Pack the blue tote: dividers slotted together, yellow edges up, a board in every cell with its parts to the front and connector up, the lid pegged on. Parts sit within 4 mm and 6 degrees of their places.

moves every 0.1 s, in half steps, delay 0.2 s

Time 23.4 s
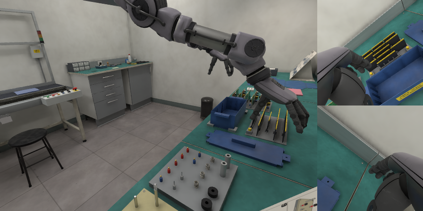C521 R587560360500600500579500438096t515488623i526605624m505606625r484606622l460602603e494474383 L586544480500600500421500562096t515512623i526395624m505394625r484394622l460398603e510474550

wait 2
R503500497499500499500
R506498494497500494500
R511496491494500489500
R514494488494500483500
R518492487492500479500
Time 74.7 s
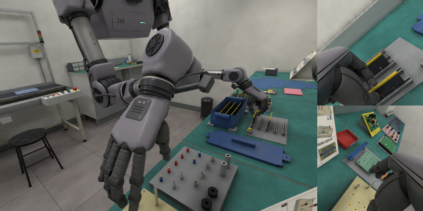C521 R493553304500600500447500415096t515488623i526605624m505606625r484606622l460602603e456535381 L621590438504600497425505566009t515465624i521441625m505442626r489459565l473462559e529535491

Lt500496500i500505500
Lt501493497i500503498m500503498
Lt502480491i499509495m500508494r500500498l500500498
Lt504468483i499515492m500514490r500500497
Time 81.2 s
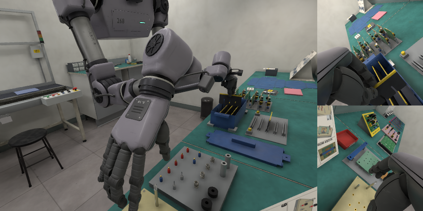C521 R493553304500600500447500415096t515488623i526605624m505606625r484606622l460602603e456535381 L593568453506600508433510426000t515459623i521446625m505448625r488457556l472460551e503539470

L535500542
L529502536
L523504531
L513506518
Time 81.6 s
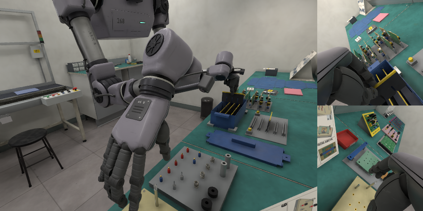C521 R493553304500600500447500415096t515488623i526605624m505606625r484606622l460602603e456535381 L600568462507599508432511427000t515459623i521446625m505448625r488457556l472460551e510539479

L503508506
hold
L499502499
hold
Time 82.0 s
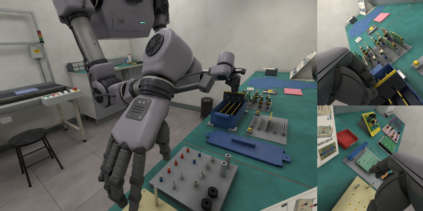C521 R493553304500600500447500415096t515488623i526605624m505606625r484606622l460602603e456535381 L603569466507599508432511427000t515459623i521446625m505448625r488457556l472460551e513539483

hold
L500502500500502500500
L500506500
L499508501
L499510501
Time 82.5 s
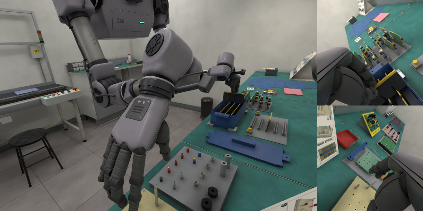C521 R493553304500600500447500415096t515488623i526605624m505606625r484606622l460602603e456535381 L603570466507599508432511428000t515459623i521446625m505448625r488457556l472460551e512539483

L499514501
L500518500
L501518499
L500518497
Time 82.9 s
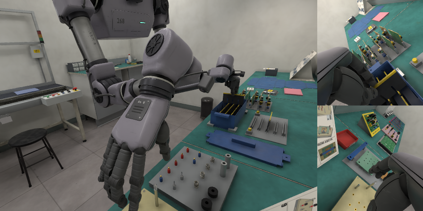C521 R493553304500600500447500415096t515488623i526605624m505606625r484606622l460602603e456535381 L603572466507599508432511428000t515459623i521446625m505448625r488457556l472460551e512539484

L500516500
L500516500
L501518501
L500518500
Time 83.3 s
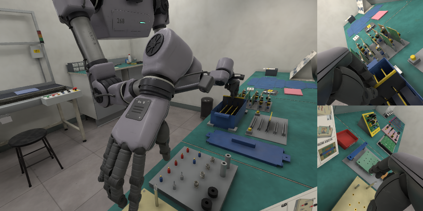C521 R493553304500600500447500415096t515488623i526605624m505606625r484606622l460602603e456535381 L603576466507599508432511428000t515459623i521446625m505448625r488457556l472460551e511539484

L499516501
L499514501
L499510501
L500506500
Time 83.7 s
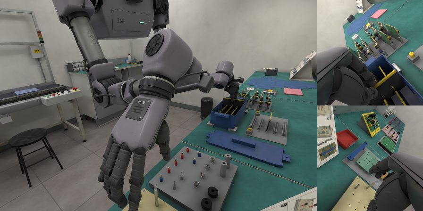C521 R493553304500600500447500415096t515488623i526605624m505606625r484606622l460602603e456535381 L603579466507599508432511428000t515459623i521446625m505448625r488457556l472460551e511540484

L500504500
hold
hold
Lt506471485i499518491m500516490
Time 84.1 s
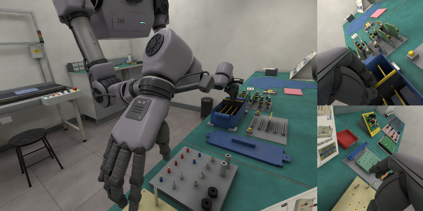C521 R493553304500600500447500415096t515488623i526605624m505606625r484606622l460602603e456535381 L603581466507599508432511428000t515459623i521446625m505448625r488457556l472460551e511540484

hold
L500502500
L500504500
L500510497
L500514497
L501516499
L500516500
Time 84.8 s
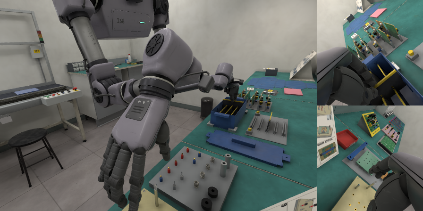C521 R493553304500600500447500415096t515488623i526605624m505606625r484606622l460602603e456535381 L603582466507599508432511428000t516459623i521447625m505448624r488457556l472460551e510540484

L499516499
L499516499
L500510500
L500506500
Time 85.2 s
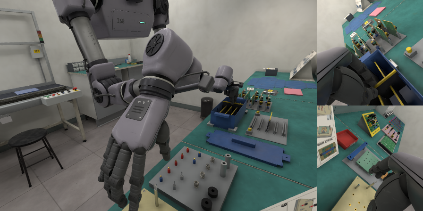C521 R493553304500600500447500415096t515488623i526605624m505606625r484606622l460602603e456535381 L603585466507599508432511428000t516459623i521447625m505448624r488457556l472460551e510540484

hold
hold
hold
Lt502484494i499510496m500508496
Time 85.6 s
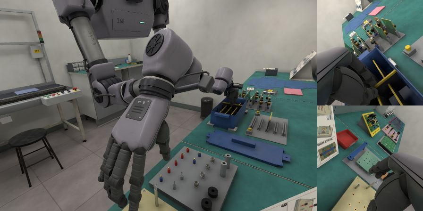C521 R493553304500600500447500415096t515488623i526605624m505606625r484606622l460602603e456535381 L603587466507599508432511428000t516459623i521447625m505448624r488457556l472460551e510540484

Lt501500500i500501500m500501500
Lt500501500i500499500m500499500
hold
Lt500500499i500499499m500499499
Lt500500499
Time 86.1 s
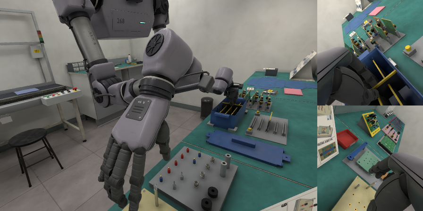C521 R493553304500600500447500415096t515488623i526605624m505606625r484606622l460602603e456535381 L603586466507599508432511428000t516461624i521445625m505446625r488457556l472460551e510540484

Lt500501500i500498500m500498500
Lt500502500m500498500
Lt500501500m500499500
Lt500501500m500498500r500501503l500501503
Lr500501505l501502505
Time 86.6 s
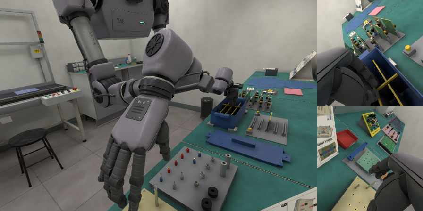C521 R493553304500600500447500415096t515488623i526605624m505606625r484606622l460602603e456535381 L603587466507599508432511428004t515463623i521443625m505444625r488457556l472460551e510540484

Lt500501501i500499500r500501505l501502506
Lt500502501r500501505l500501505
L500498500m500499501r500501505
L500490500r500501504l500500502
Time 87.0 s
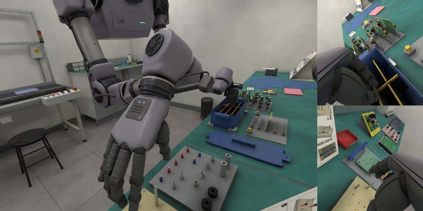C521 R493553304500600500447500415096t515488623i526605624m505606625r484606622l460602603e456535381 L603587466507599508432511428006t515463624i521442625m505442625r488458561l473462556e510540484

L500478500
L501466501
L503462497501504499500
L505466491500510500500
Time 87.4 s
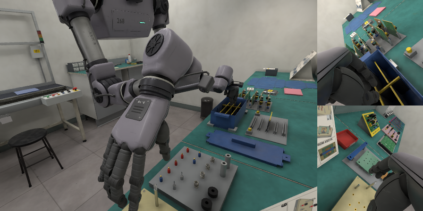C521 R493553304500600500447500415096t515488623i526605624m505606625r484606622l460602603e456535381 L603584466507599508432511428008t515465624i521442625m505441626r489460566l473462559e510540484

L511478483501520501500
L521490476501528501500
L525498471499534501500
L526500470499536501500
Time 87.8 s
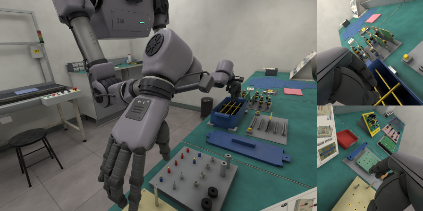C521 R493553304500600500447500415096t515488623i526605624m505606625r484606622l460602603e456535381 L605578463508599508425511435008t515465624i521442625m505441626r489460566l473462559e511540484

L526500473499536501500i500499500
L525500471499536501500
L525500471500536500500
L526502470500536500500
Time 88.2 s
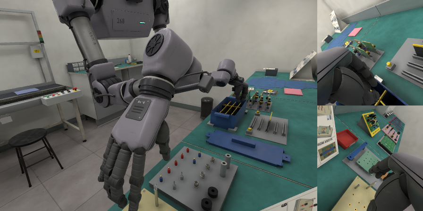C521 R493553304500600500447500415096t515488623i526605624m505606625r484606622l460602603e456535381 L610578457508599506411510456008t515465624i521441625m505441626r489460566l473462559e512539484

L526502470499534501500t500501500m500499499
L526500470499534501500
L523498470499536501500m500499500
L523500470499536501500
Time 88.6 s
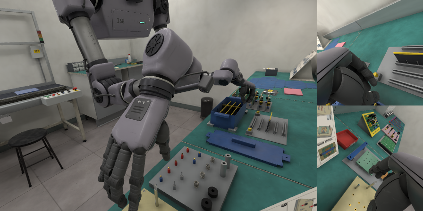C521 R493553304500600500447500415096t515488623i526605624m505606625r484606622l460602603e456535381 L615578451508600503403509480009t515465624i522441625m505441625r489460566l473462559e515539484

L523500470499536501500i500499500
L526498470499536501500
L523500470499536501500
L525500468499536501500
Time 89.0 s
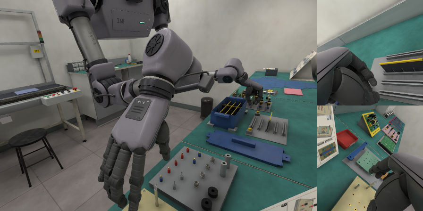C521 R493553304500600500447500415096t515488623i526605624m505606625r484606622l460602603e456535381 L620578444508600501400508505010t515466624i522440625m505440625r489460566l473462559e520538484

L525500468500534500500t500501500
L526500470500534500500
L523500470499536501500
L525500471499536501500
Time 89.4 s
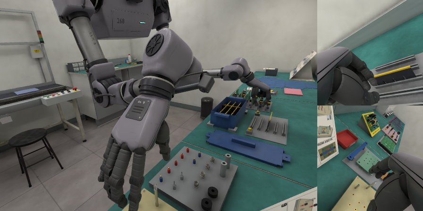C521 R493553304500600500447500415096t515488623i526605624m505606625r484606622l460602603e456535381 L626578438507600499405507530011t515466624i522440625m505440625r489460566l473462559e526536484

L525500471500534503500m500499500
L526498470499534501500
L523502473499532501500
L518510478499526501500
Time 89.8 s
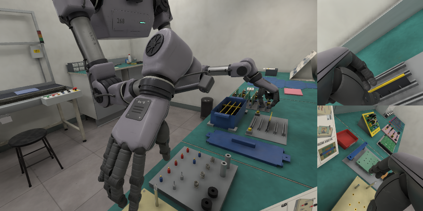C521 R493553304500600500447500415096t515488623i526605624m505606625r484606622l460602603e456535381 L630578432505600498415505553012t515466624i522440625m505440625r489460566l473462559e534533482

L510522487499518501500
L503534494
L500536500500502500500
L499528499
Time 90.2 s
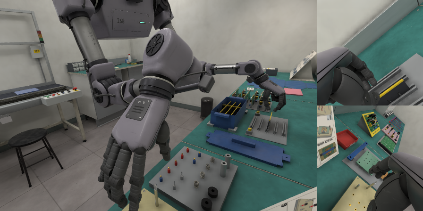C521 R493553304500600500447500415096t515488623i526605624m505606625r484606622l460602603e456535381 L634581428504600496425505566012t515466624i522440625m505439625r489460566l473462559e541530479

L501514499
hold
L500500500
hold
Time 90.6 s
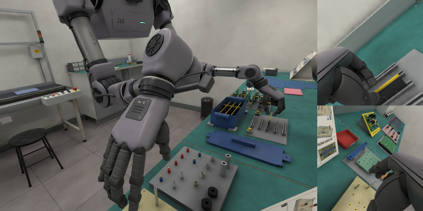C521 R493553304500600500447500415096t515488623i526605624m505606625r484606622l460602603e456535381 L634586427504600496425505566012t515466624i522440625m505439625r489460566l473462559e541530478

hold
L500504500
L499508499
L499514499
L499518499
L500518500
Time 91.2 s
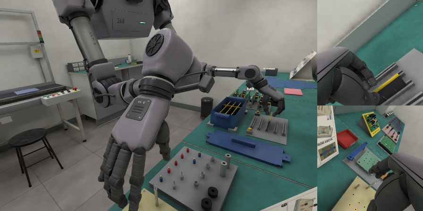C521 R493553304500600500447500415096t515488623i526605624m505606625r484606622l460602603e456535381 L634587427504600496425505566012t515466624i522440625m505439625r489460566l473462559e541530478

L500510500
L500504500
hold
hold
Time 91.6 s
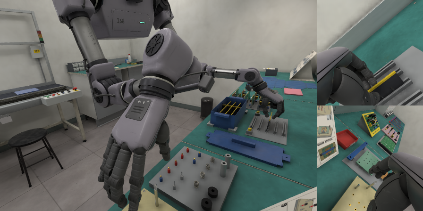C521 R493553304500600500447500415096t515488623i526605624m505606625r484606622l460602603e456535381 L634590427504600496425505566012t515466624i522440625m505439625r489460566l473462559e541530477

hold
Lt500497500i500502500m500504500
Lt500496500i500504500m500505500
Lt500496500m500505500
Lt500496500i500504500m500506500
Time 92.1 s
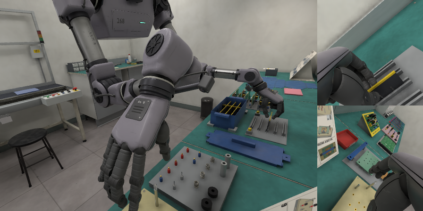C521 R493553304500600500447500415096t515488623i526605624m505606625r484606622l460602603e456535381 L633590427504600496425505566010t515465624i522441625m505441626r489460566l473462559e541530477

Lt500496500i500504500m500505500
Lt500496500i500504500m500505499
Lt500501500i500505500m500500499
Lt501487495i500505498m500507496r500500499
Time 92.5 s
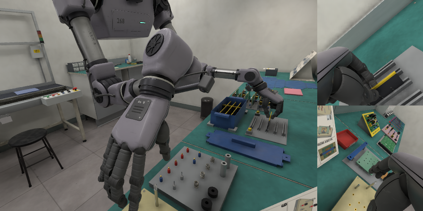C521 R493553304500600500447500415096t515488623i526605624m505606625r484606622l460602603e456535381 L634590427504600496425505566001t515462625i521445625m505447626r489460566l473462559e541530477

Lt503474488i499511495m500513493r500500497l500500498
Lt505464480i499515491m500517490
Lt505466482i499516492r500500497l500500498
L500498500m500517490r500500497l500500498
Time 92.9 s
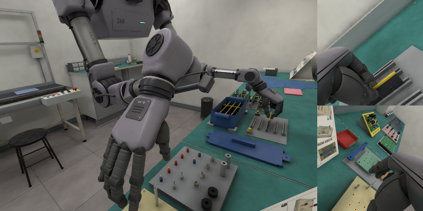C521 R493553304500600500447500415096t515488623i526605624m505606625r484606622l460602603e456535381 L633590427504600496425505566000t515460624i521447625m505448625r489460564l473462558e541530477

L500494500l500500498
L501488501r500500497l500500498
L500482503
L499474501r500499497l500499498
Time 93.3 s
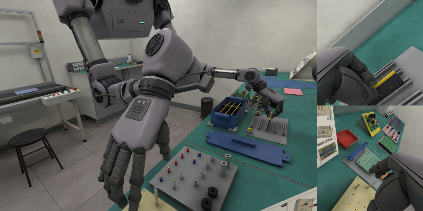C521 R493553304500600500447500415096t515488623i526605624m505606625r484606622l460602603e456535381 L633589427504600496425505566000t515459624i521447625m505448625r489460561l473462556e541530477

L499468499
L499460499
L500452500i499517492r500499498l500499498
L501446501
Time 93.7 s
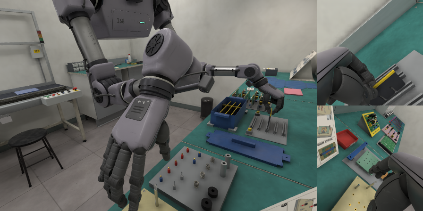C521 R493553304500600500447500415096t515488623i526605624m505606625r484606622l460602603e456535381 L633584427504600496425505566000t515459623i521447625m505448625r488459557l473461554e541530479

L501440501
L499440501500502500500
L496448502500504500500
L489462506500512500500
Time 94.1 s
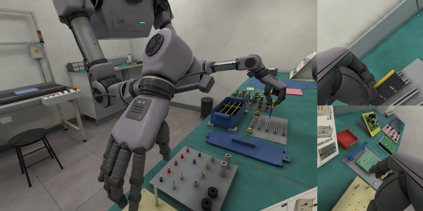C521 R493553304500600500447500415096t515488623i526605624m505606625r484606622l460602603e456535381 L633572428504600496425505566000t515459623i521447625m505448625r488458556l472460552e541530480

L478480509500524500500
L469496515499532501500
L465502516499536501500
L468502516499536501500
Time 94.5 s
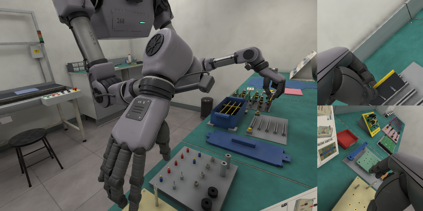C521 R493553304500600500447500415096t515488623i526605624m505606625r484606622l460602603e456535381 L630566429504600496434506575000t515459623i521447625m505448625r488458556l472460552e542530484

L468502516499536501500
L468502516499536501500
L466504518497536500500
L465502516497536500500
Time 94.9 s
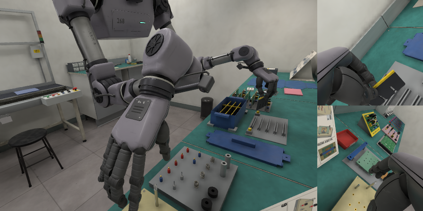C521 R493553304500600500447500415096t515488623i526605624m505606625r484606622l460602603e456535381 L623566432503600495454506589000t515459623i521447625m505448625r488458556l472460552e542529493

L464502518499538501500
L466502518499536501500
L466502518499536501500
L466504518499536501500
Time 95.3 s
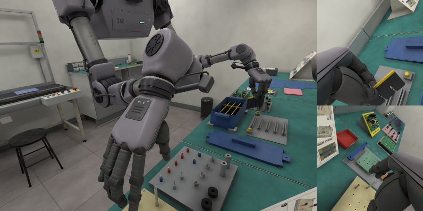C521 R493553304500600500447500415096t515488623i526605624m505606625r484606622l460602603e456535381 L616566435501600493479507598000t515459623i521447625m505448625r488458556l472460552e542528501

L465504516499536501500
L465502516499536501500
L464502518499536501500
L465504519499536501500
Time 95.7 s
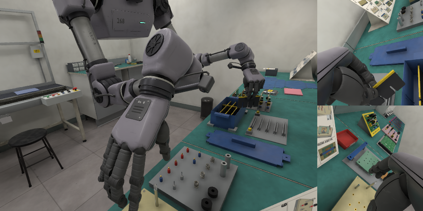C521 R493553304500600500447500415096t515488623i526605624m505606625r484606622l460602603e456535381 L609567439499600492504508600000t515459623i521447625m505448625r488458556l472460552e543526507

L466504518499536501500
L466504518499538501500
L468502516499536501500
L466502515499536501500
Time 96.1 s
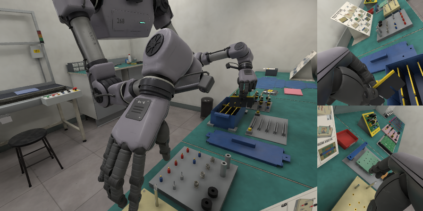C521 R493553304500600500447500415096t515488623i526605624m505606625r484606622l460602603e456535381 L601568443497600492530509595000t515459623i521447625m505448625r488458556l472460552e544525510

L464502515499536501500
L465502516499534501500
L468500516500532500500i499518491m500516491r500499500l500499499
L475500512500528500500
